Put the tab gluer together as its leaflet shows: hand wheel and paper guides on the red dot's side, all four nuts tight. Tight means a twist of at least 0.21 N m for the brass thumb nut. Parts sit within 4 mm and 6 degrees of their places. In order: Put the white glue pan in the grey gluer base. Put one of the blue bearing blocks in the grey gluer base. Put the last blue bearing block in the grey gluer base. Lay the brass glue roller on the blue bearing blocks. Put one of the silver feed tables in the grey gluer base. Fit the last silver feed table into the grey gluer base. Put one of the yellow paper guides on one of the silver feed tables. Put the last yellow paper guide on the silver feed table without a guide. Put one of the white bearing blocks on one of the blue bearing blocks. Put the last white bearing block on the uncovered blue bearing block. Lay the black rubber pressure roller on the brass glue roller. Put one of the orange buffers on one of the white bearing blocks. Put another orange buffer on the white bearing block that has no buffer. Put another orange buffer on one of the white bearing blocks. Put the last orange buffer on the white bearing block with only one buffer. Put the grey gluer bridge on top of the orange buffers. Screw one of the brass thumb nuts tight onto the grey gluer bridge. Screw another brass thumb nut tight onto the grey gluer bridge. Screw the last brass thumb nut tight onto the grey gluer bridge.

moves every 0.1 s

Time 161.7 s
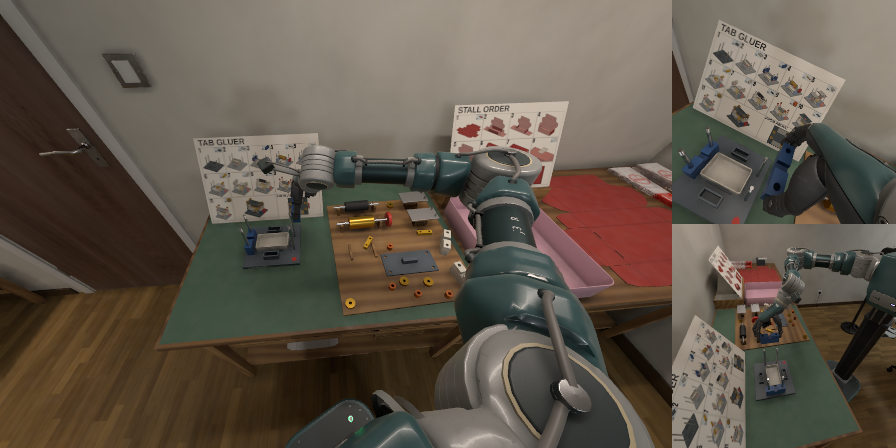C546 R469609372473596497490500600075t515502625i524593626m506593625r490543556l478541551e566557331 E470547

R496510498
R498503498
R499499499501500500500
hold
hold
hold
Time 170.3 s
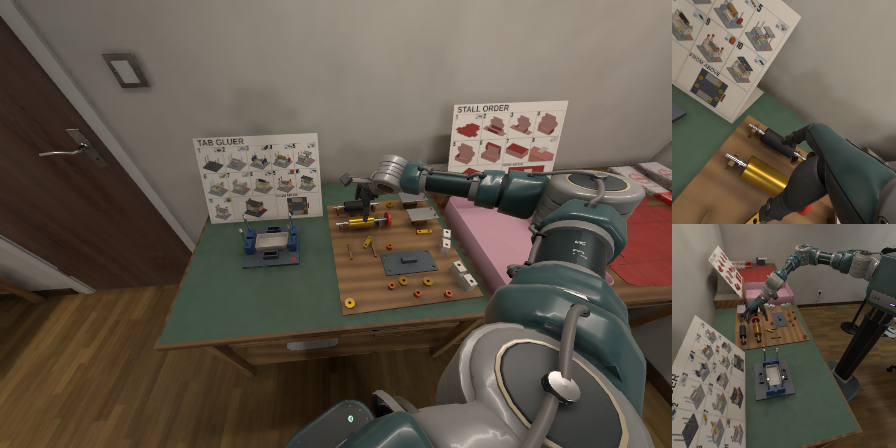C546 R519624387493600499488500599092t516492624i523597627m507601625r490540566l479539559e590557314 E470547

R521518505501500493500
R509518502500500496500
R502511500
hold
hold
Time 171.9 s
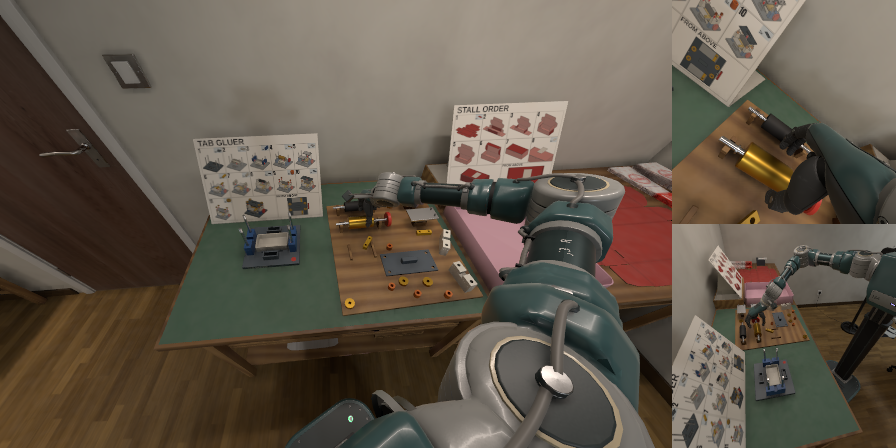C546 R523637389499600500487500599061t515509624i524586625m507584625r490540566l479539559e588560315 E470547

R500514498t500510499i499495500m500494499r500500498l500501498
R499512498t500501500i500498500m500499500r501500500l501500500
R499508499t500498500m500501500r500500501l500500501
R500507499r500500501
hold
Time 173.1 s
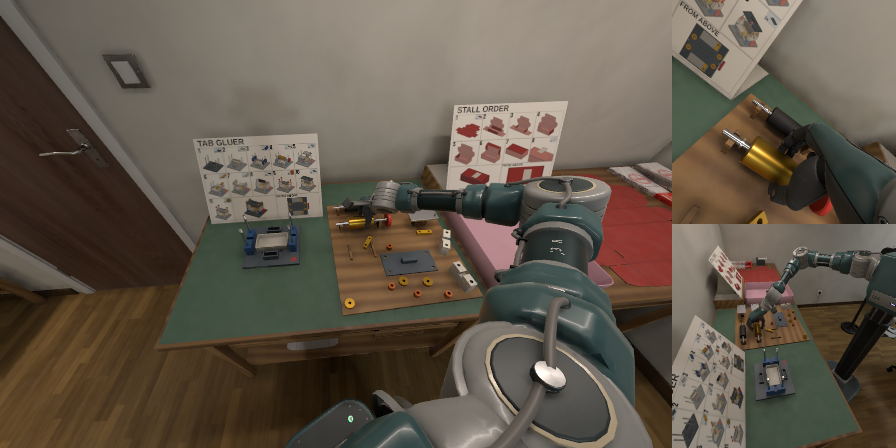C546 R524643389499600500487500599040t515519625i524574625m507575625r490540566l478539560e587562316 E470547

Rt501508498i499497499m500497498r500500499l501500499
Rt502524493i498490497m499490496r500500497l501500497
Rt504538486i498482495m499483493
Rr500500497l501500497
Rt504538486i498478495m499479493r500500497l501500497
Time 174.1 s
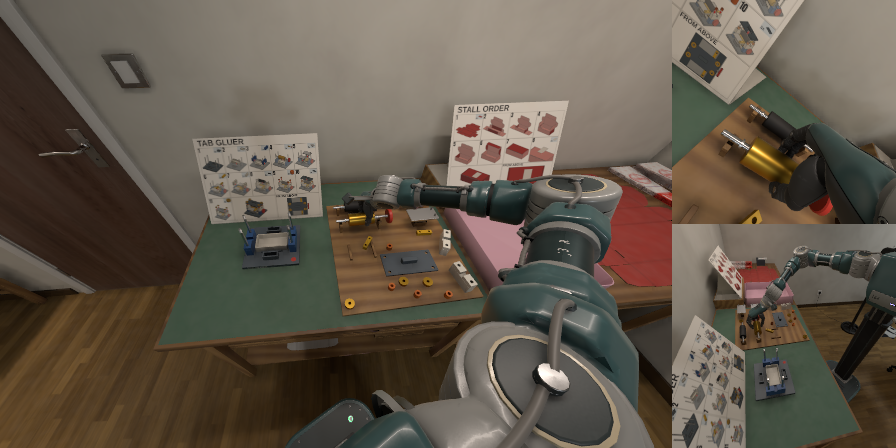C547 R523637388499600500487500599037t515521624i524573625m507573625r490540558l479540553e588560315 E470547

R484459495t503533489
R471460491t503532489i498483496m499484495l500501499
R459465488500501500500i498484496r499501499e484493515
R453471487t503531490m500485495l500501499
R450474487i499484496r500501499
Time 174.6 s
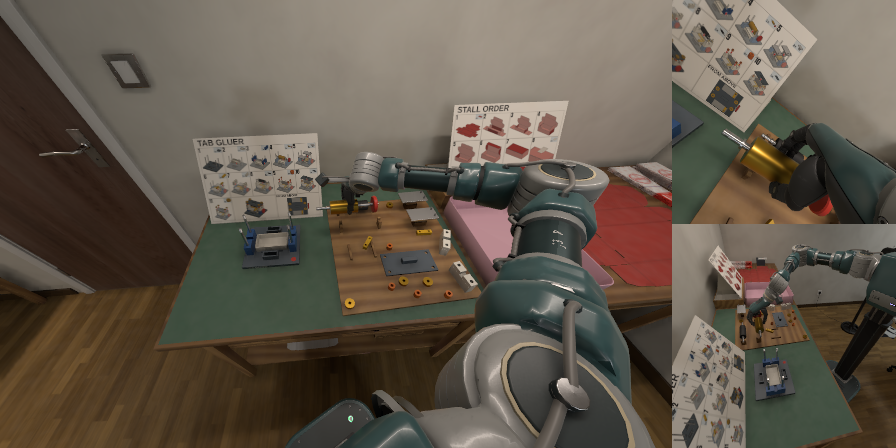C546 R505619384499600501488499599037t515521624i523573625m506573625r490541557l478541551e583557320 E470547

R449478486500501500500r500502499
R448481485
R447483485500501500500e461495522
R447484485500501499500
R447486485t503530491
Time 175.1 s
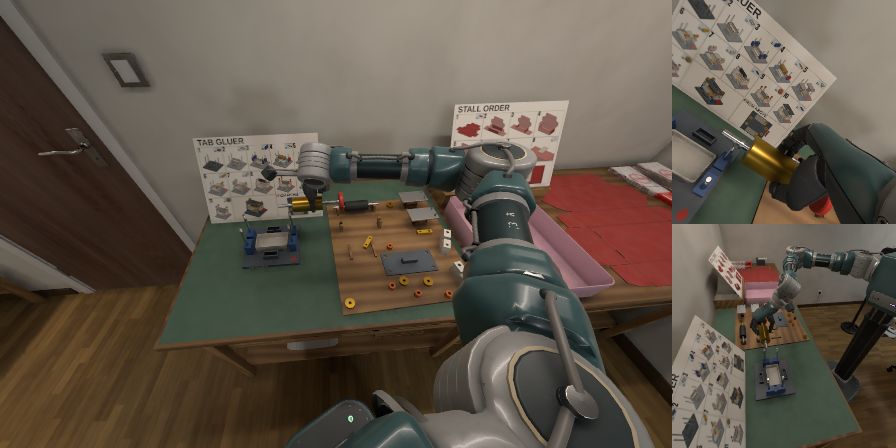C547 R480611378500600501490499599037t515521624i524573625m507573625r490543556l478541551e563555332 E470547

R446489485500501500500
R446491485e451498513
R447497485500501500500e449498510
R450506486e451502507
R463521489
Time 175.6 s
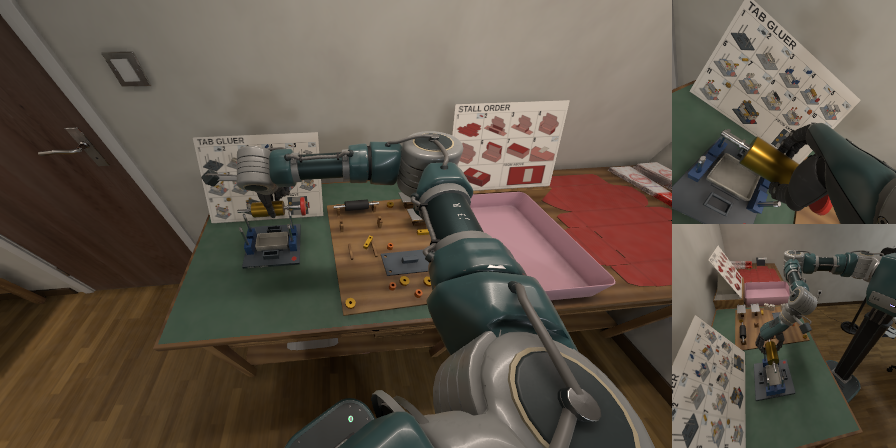C546 R451610371500600500491500600037t515521624i524573625m507573625r490543556l478541551e538553338 E470547

R482536494t503531490
R497544498
R502543499e495520498
R501535498t503532490
R499526497
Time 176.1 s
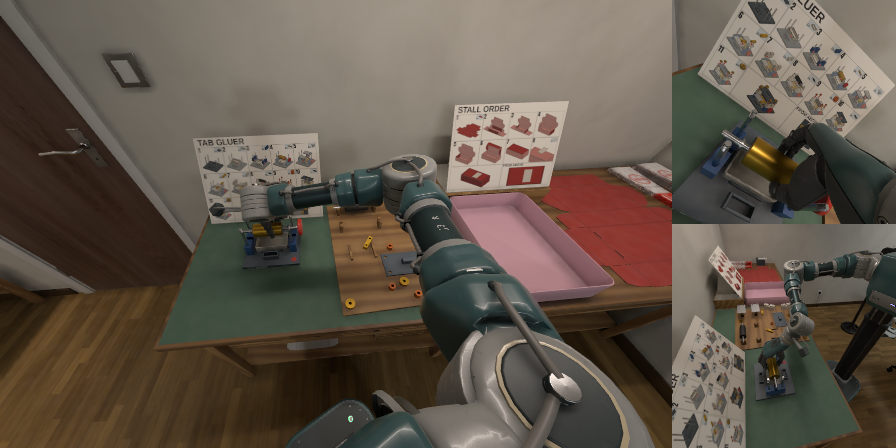C547 R448631370500600500491500600037t515521624i524573625m507573625r490543556l478541551e531565337 E470547

R500517498
R500506499
hold
hold
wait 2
R501499499500501499500
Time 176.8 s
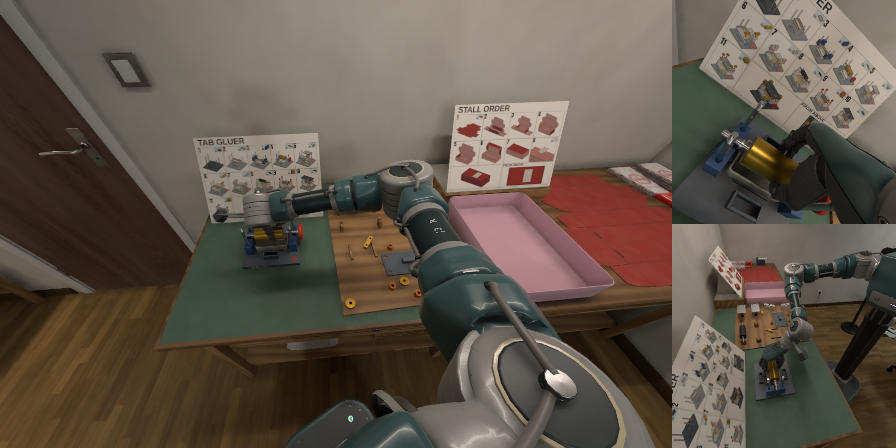C547 R448636370500600500491500600037t515521624i524573625m507573625r490543556l478541551e531568337 E470547

R502500499500502499500
R501501499
R500500499
R499501499
R500502498
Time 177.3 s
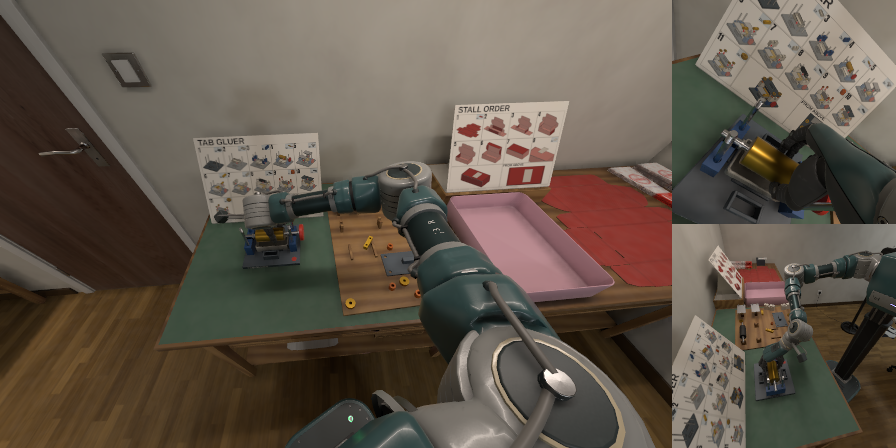C547 R449638370501600500493500600037t515521624i524573625m507573625r490543556l478541551e531568337 E470547

R500502498
R500502498
R499504499
R499506499
hold
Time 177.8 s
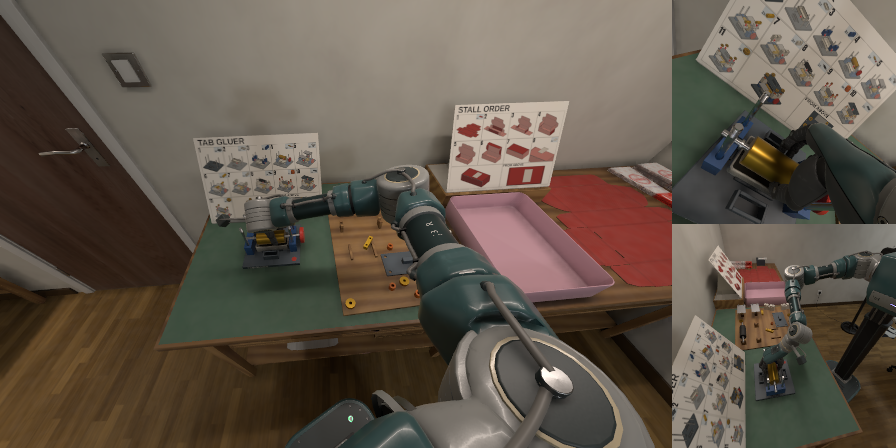C547 R449641370501600500493500600037t515521624i524573625m507573625r490543556l478541551e530570337 E470547

R500499498
hold
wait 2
R500499499t503525493i498487497m499488496
Rt501509499i499496499m500496499
Rt500499500i500501500m500501500
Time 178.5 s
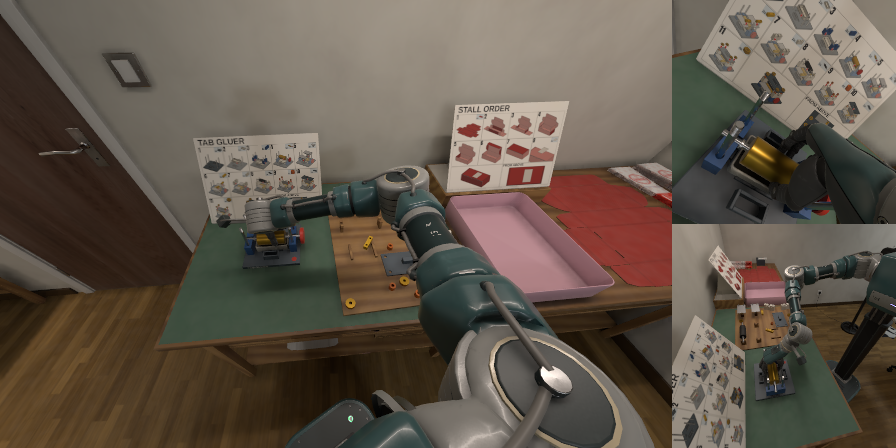C546 R449641370501600500493500600038t515521624i524573625m506573625r490543556l478541551e530570337 E470547

Rt500499500
Rt500499500i500502500m500502500
Rt500499500i500502500m500502500
Rt500494499i500505500m500505500r500499501l500499501
Rt500491499i500509500m500509500r500500503l501497503
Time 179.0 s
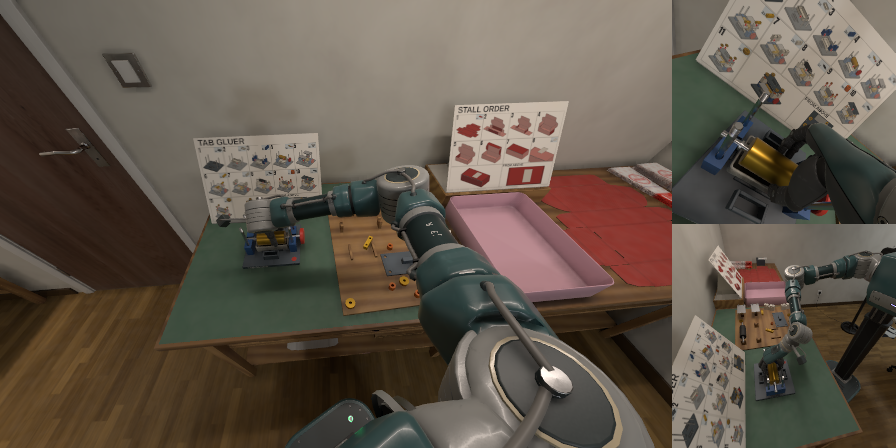C546 R449641370501600500493500600044t515517625i524576625m507576626r490543556l478541551e530570337 E470547

Rt500493500i500506500m500506500r500499504l500499504
Rt500497500i500503500r500497504l500499504
Rr500498505l500500507
Rr500500504l501500507
R499498499r500501503
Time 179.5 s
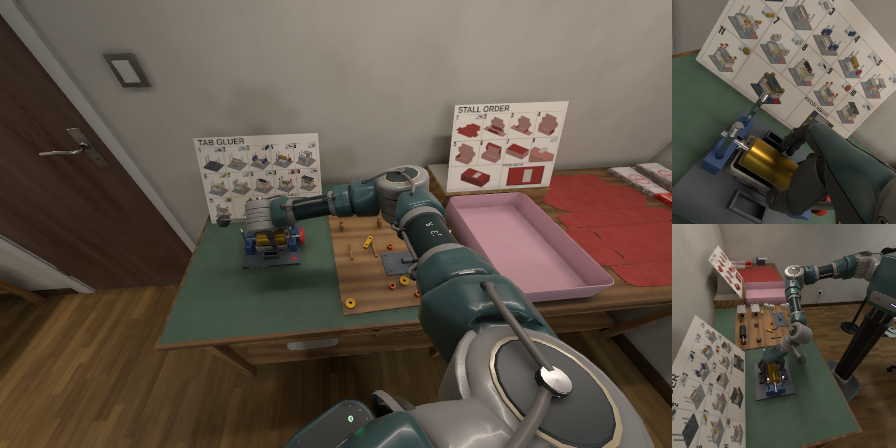C546 R449641370501600500493500600058t515510624i524583625m507583626r490540563l478539560e530570337 E470547

R499489499r500500502l501500504
R500477499l501500502e503488502
R504466503r500499501l500500499e507481503
R509460510e511478503
R517457519l500500498
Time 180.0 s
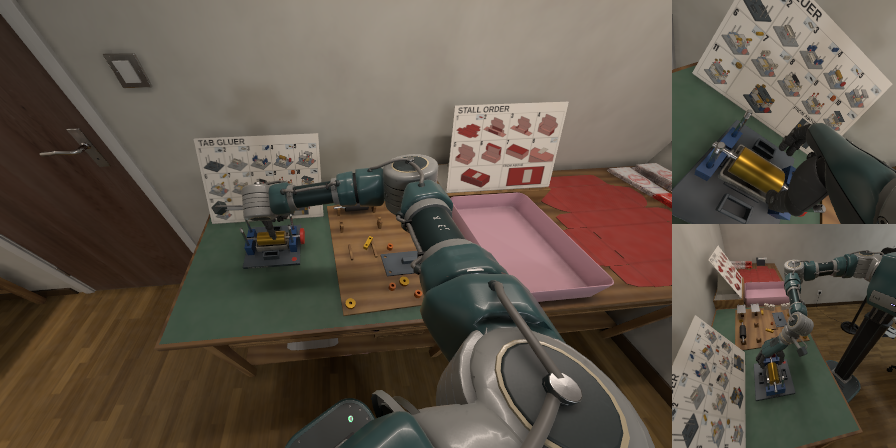C546 R450631371501600500493500600058t515510624i524583625m507583626r490540566l479539561e533564338 E470547

R522457524l500500498
R526457527500499500500
R527459528
R529461528e523483498
R531463528e522484496
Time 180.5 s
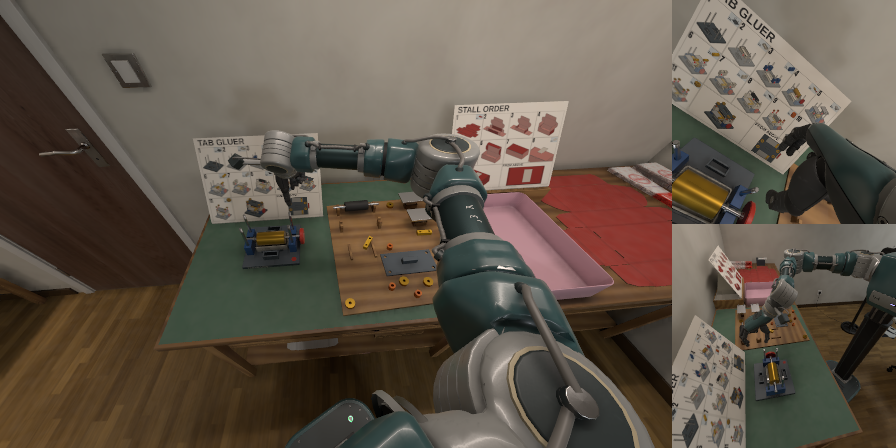C546 R462609385501600500492500600058t515510624i524583625m507583626r490540566l479539559e545554337 E470547

R533465528500499500500e522485495
R536468527
R539470527
R541472526
R543477525501499500500
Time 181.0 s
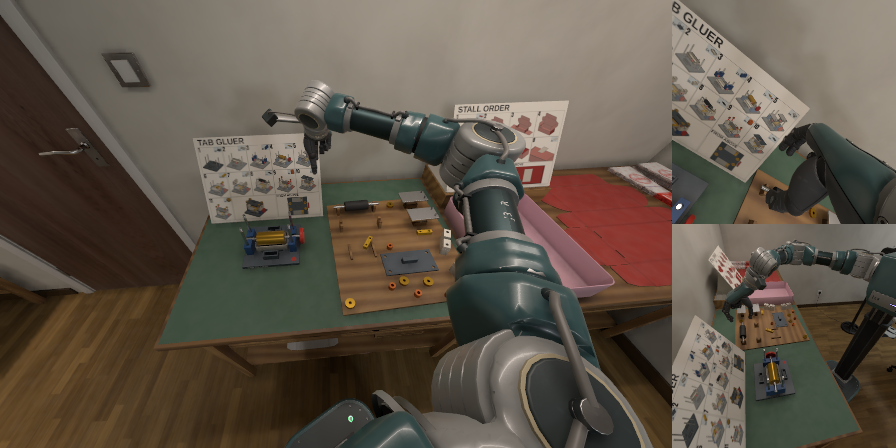C546 R484590402501600500491500600058t515510624i524583625m507583626r490540566l479539559e557548334 E470547

R546481524
R549486522e522497491
R550491520e521497491
R552497517
R553504515500499500500
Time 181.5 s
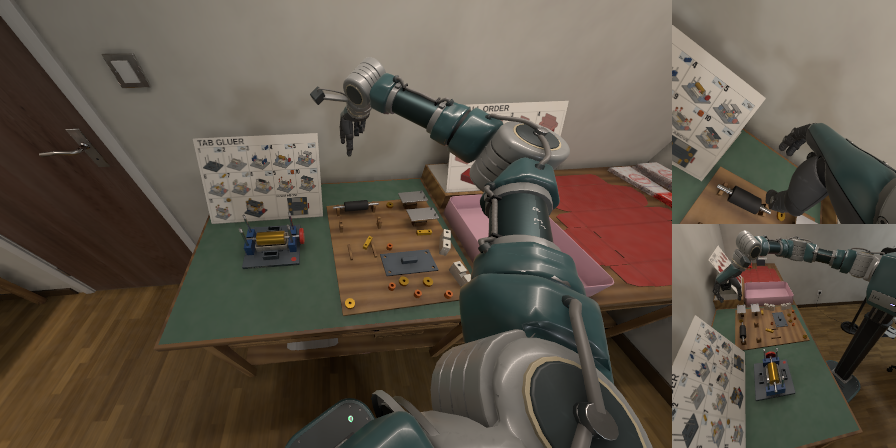C546 R510584414500600500490500600058t515510624i524583625m507583626r490540566l479539559e569547329 E470547

R553510512
R553514509
R552518505501500500500
R550522503
R548526501501499500500
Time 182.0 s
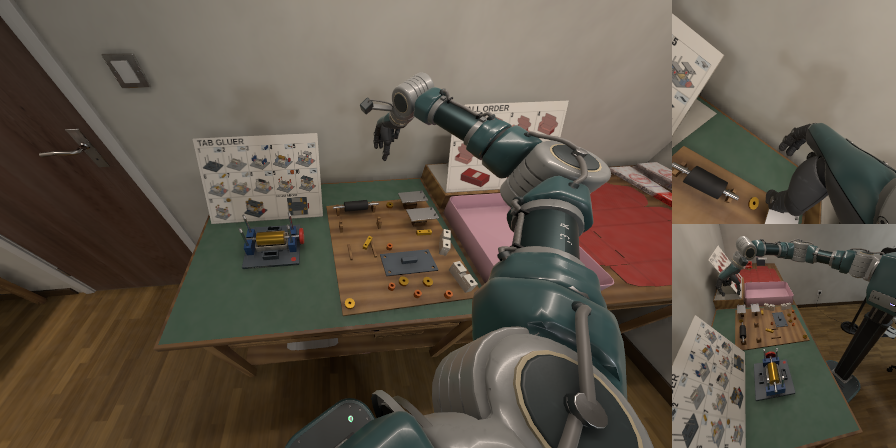C546 R538593418500600500489500599058t515510624i524583625m507583626r490540566l479539559e580552322 E470547

R547529500e518506486
R546532498
R544533496
R541536495
R538535495501499500500
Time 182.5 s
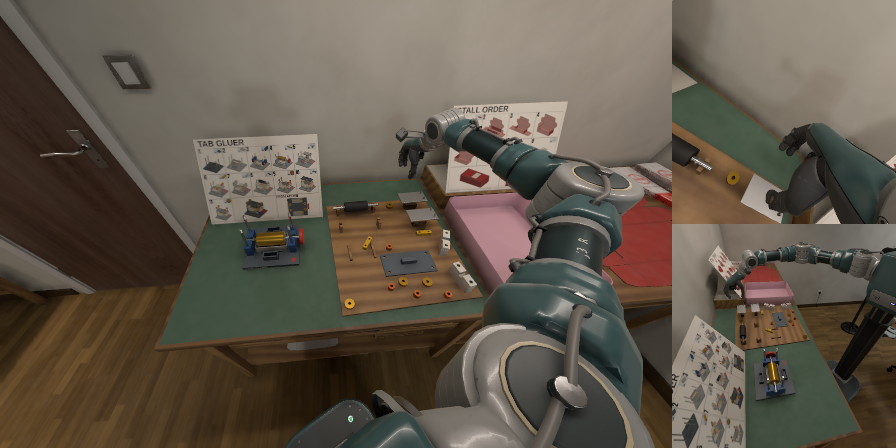C546 R561611418500600501488499599058t515510624i524583625m507583626r490540566l479539559e589556315 E470547

R532533495
R525530495
R515526495
R508521496
R502511498
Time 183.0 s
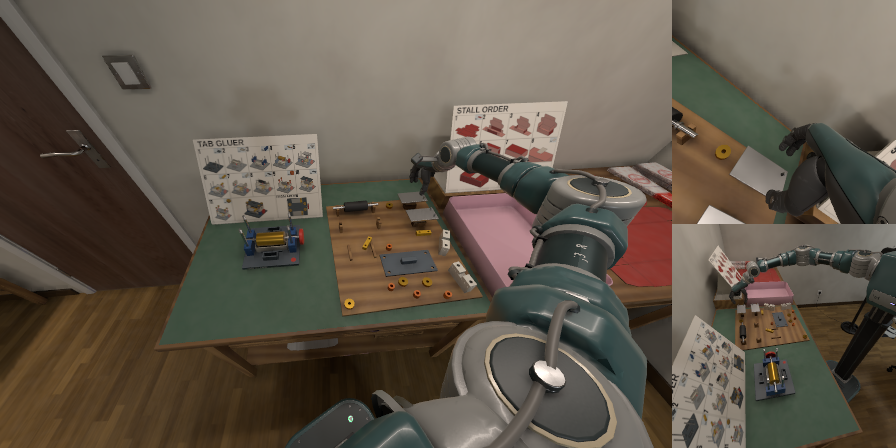C546 R573626416500600501487499599058t515510624i524583625m507583626r490540566l479539559e590559312 E470547

R499503498
hold
hold
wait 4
R498498498
hold
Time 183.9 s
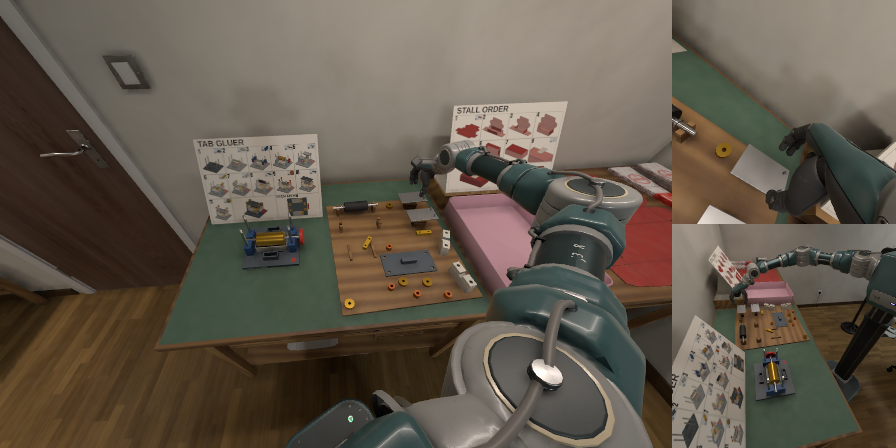C546 R573628416500600501487499599058t515510624i524583625m507583626r490540566l479539559e590560313 E470547

hold
hold
R498504498501500500500t500495500i500506500m500505500
R496510497m500506500
R494513497501499501500
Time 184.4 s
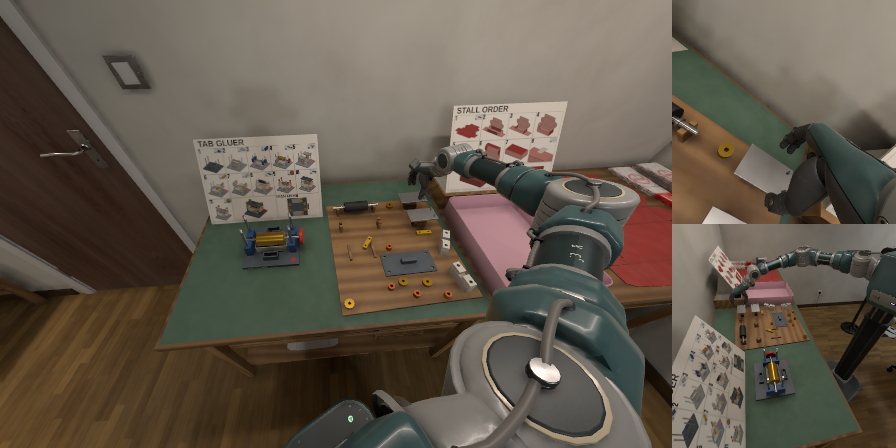C546 R572630416500600502487498599067t514506624i524588625m507588626r490540566l479539559e590560313 E470547

R494513497
R496515498
R498516498501500500500
R499513498
R500508498
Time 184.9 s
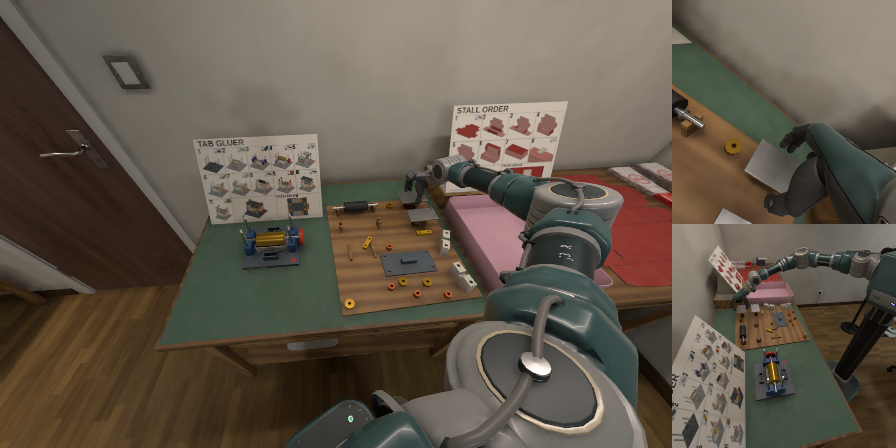C546 R571638416499600503486497599069t514505624i524589625m507589625r490540566l479539559e589563314 E470547

hold
hold
hold
Rt501507500i500495500m500494500
Ri500489500m500489500
Rt500506500i500489500m500490500
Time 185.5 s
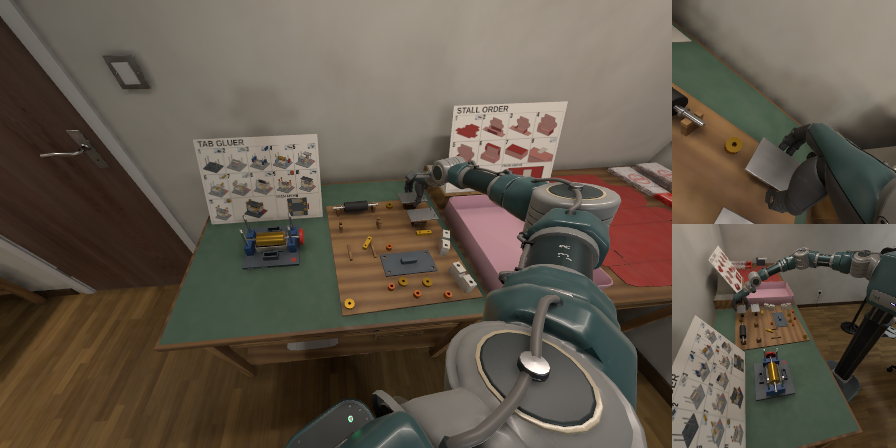C546 R571639416499600503486497599055t515511624i524581626m507581626r490540566l479539559e589563314 E470547

Rt500505500i500495500
Rt500502501i499500500m500499500
R499499498t500507500i499498500m499498499r500501499l500500499
Rt501510499i499496499m499496498r500500497l501500497
Rm500496499
Rt500510499i500495499m500495499r500500497l501501497
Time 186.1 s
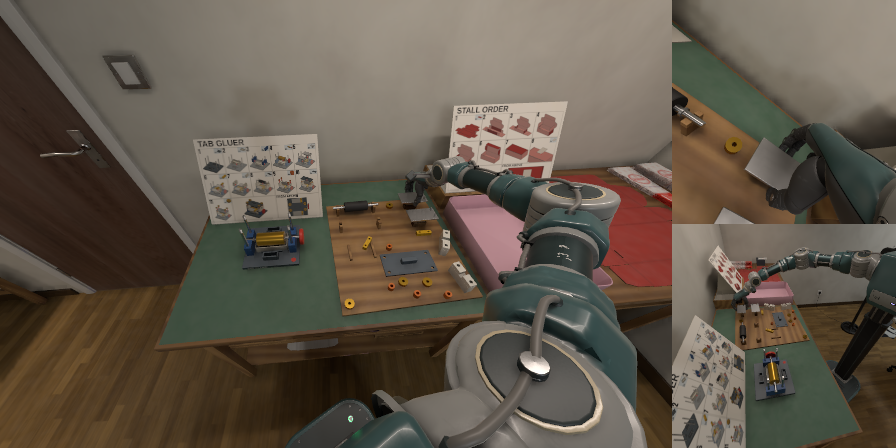C546 R571639416499600503486497599052t515512624i523579625m506579625r490540563l479539557e589563314 E470547

Rr500500497
Ri500495500r500500497l500500498
Rr500500497l500500498
R499494498
R499485498r500501497l500501498
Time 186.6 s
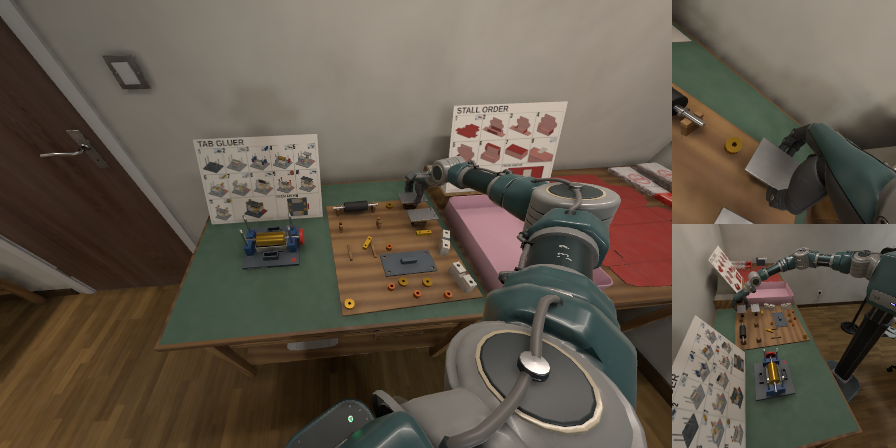C546 R571638416499600503486497599052t515512624i524579625m506579625r490540559l479540554e589563314 E470547

R497474497
R493466495
R480467492r499501499l500501499
R463474488
R450481485e499494503
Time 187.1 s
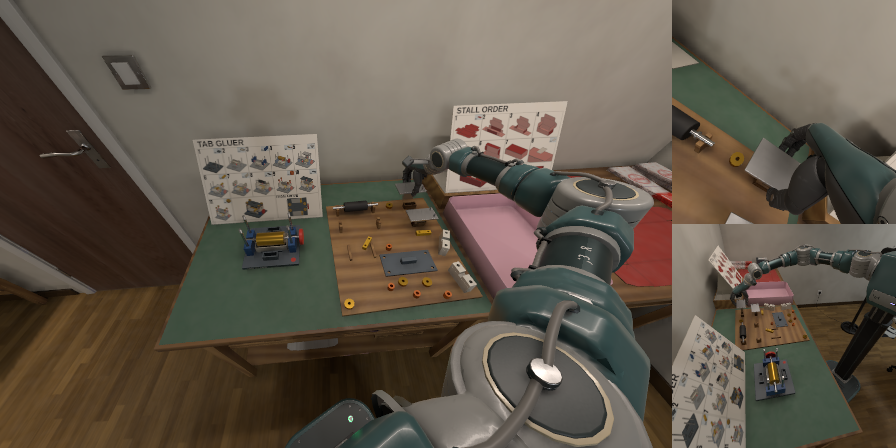C546 R565626414499600504486496599052t515512624i524579625m506579625r490541557l478541552e592559311 E470547

R446485485500501500500r500501499l500500499e495496506
R446488484e492498509
R446490484499501500500
R445491484
R445492484
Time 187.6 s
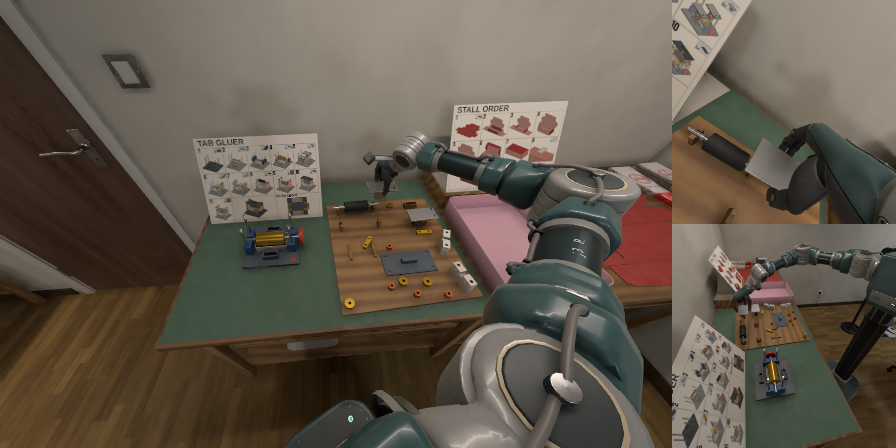C546 R538619407499600503488497599052t515512624i524579625m506579625r490542556l478542551e588557315 E470547

R445492484
R445493484
R444493484499501500500e475499519
R445494484e471498520
R445494484e468498520
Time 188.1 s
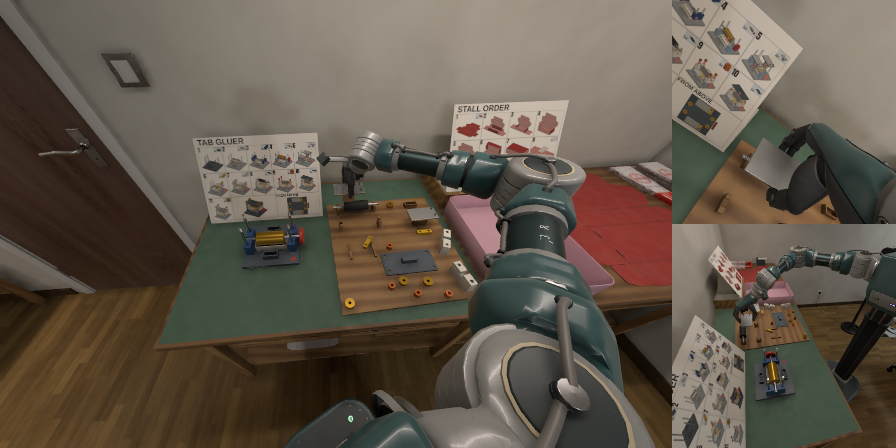C546 R506615399499600502489498599052t515512624i524579625m506579625r490542556l478542551e576557325 E470547

R445496484
R445496484500501500500
R445497484
R445497484
R445497484e454501514
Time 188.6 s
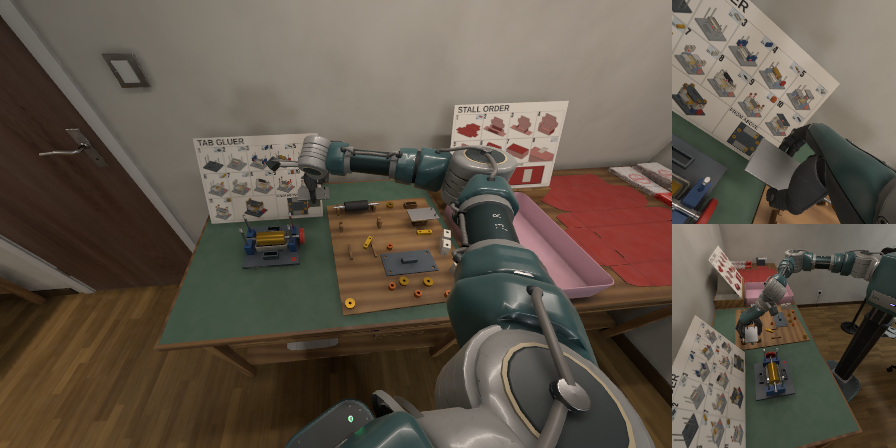C546 R477614392500600502490498600052t515512624i524579625m506579625r490542556l478542551e556558334 E470547

R445499485500501500500e454500511
R445500485e450500509
R446504484
R449508484500500500500
R461518487
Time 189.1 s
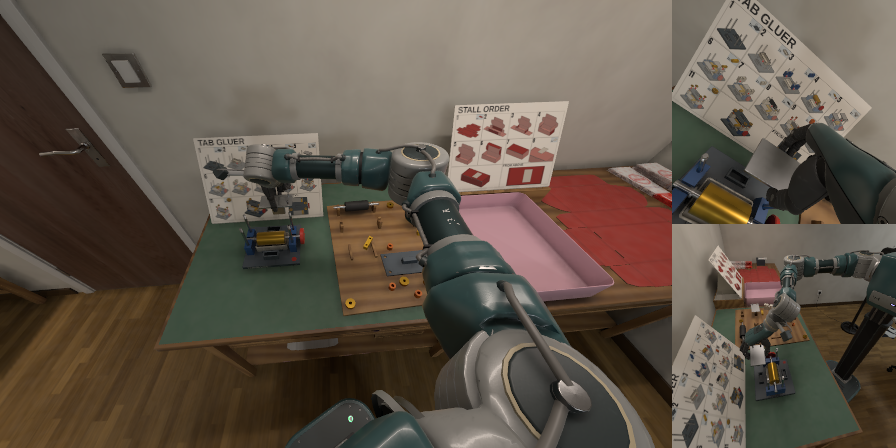C546 R449616384500600502491498600052t515512624i524579625m506579625r490542556l478542551e531560338 E470547

R480528493
R496532498
R501528499
R500518499e496507499
R499508498500500500500
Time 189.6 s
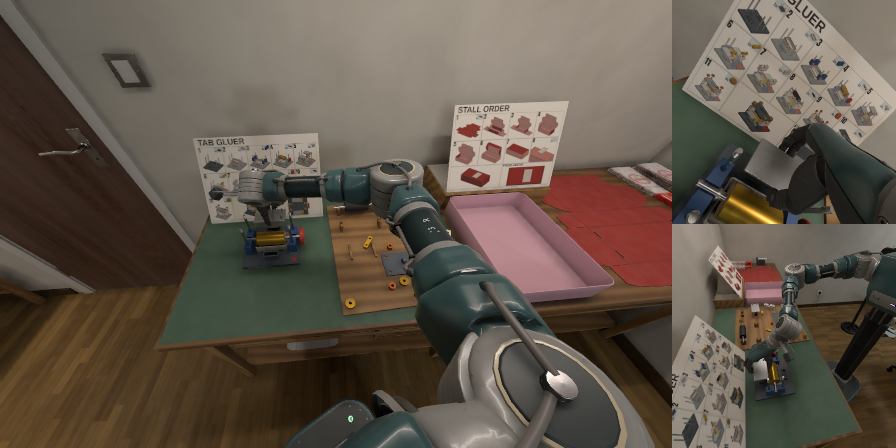C547 R444630383500600502491498600052t515512624i524579625m506579625r490542556l478541551e525567337 E470547

hold
hold
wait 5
R501499499
hold
hold
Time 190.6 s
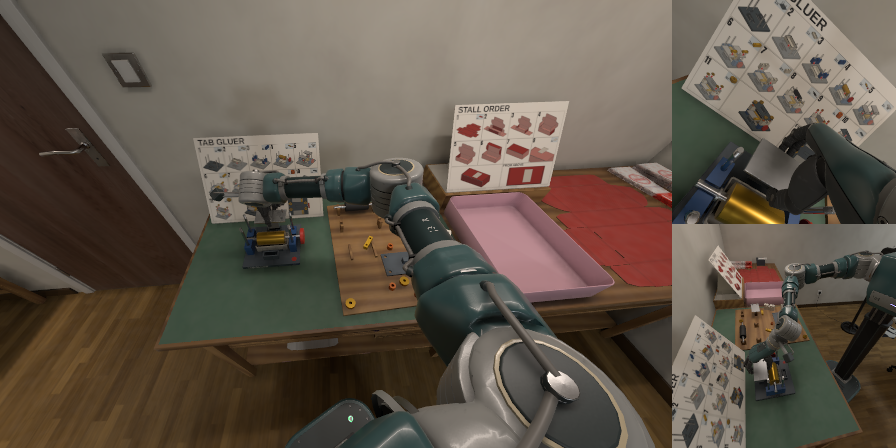C546 R444630383500600502491498600052t515512624i524579625m506579625r490542556l478542551e526566337 E470547

hold
R499500499
R499500499499500501500
R499501499
R500502499
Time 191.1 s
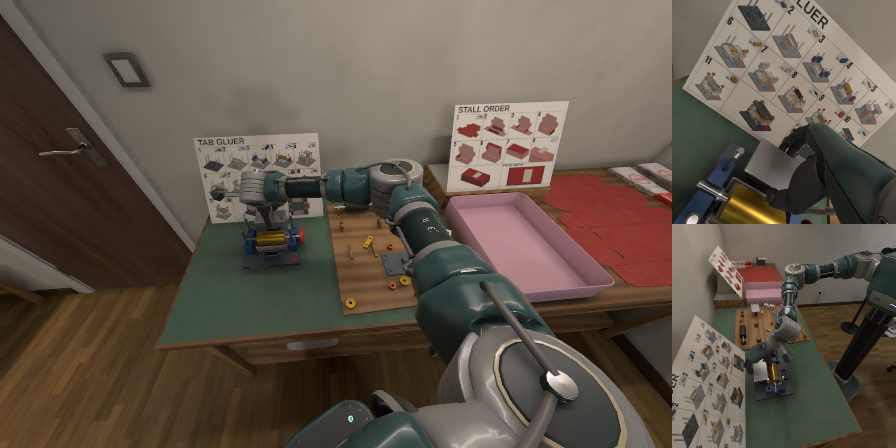C546 R444631384499600501491499600052t515512624i524579625m506579625r490542556l478541551e526567337 E470547

R500503499
R500503499
R500503498
R500504498
R500506498
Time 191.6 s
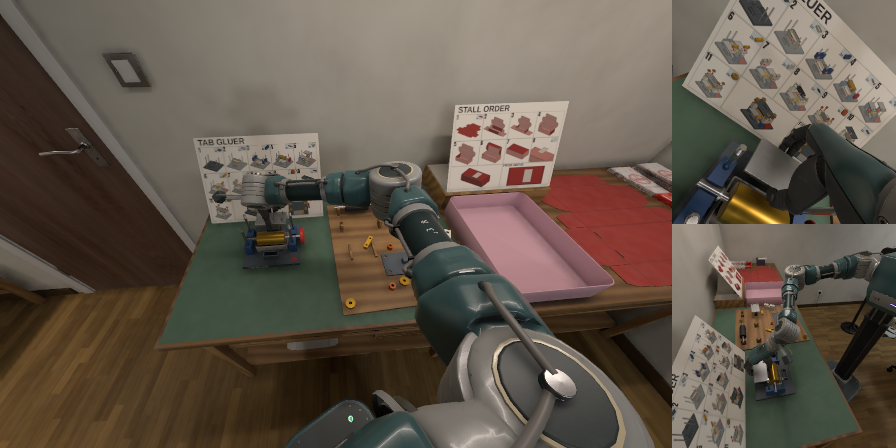C546 R444633384499600501491499600052t515512624i524579625m506579625r490542556l478542551e526568337 E470547

R500508499
R500507499
R499505498
R499502498t499510499m500496500r500501500
hold
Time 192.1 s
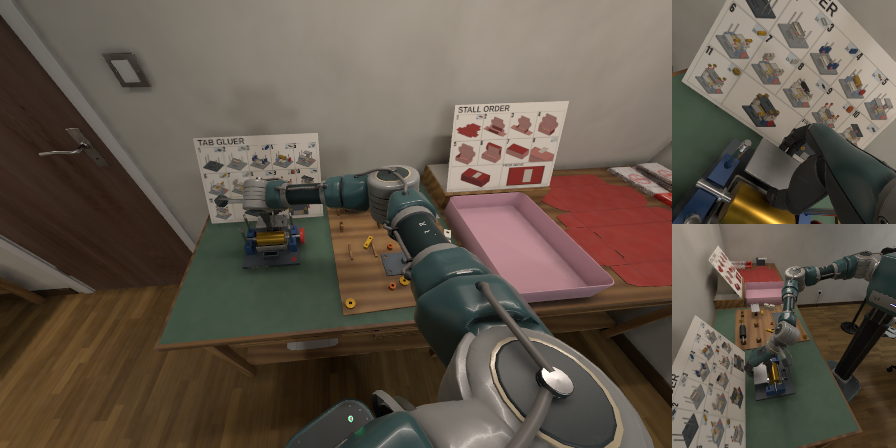C546 R444636384499600501491499600052t514513624i524580625m506580626r490543556l478542551e525570337 E470547

hold
hold
hold
R500499499t500504500i500497500m500497500
R500498500t500499500i500499500m500499500
Ri500501500m500501500
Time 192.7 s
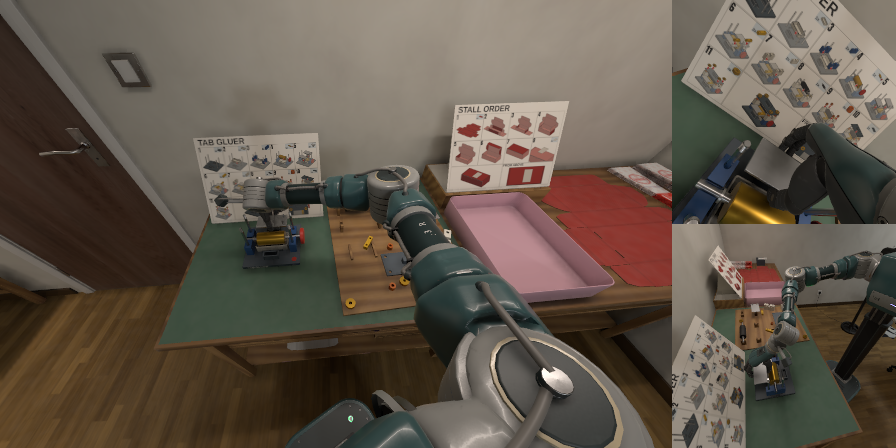C546 R444636384499600500491500600053t514513624i524580626m506581626r490543556l478541551e525570337 E470547

R500497500t500499500i500502500m500502500
R500496500t500498500i500502500m500503500
R500495499t500497500i500503500m500503500
R500489499t500497500i500503500m500503500
R501481499t500498500r500499502l500499501
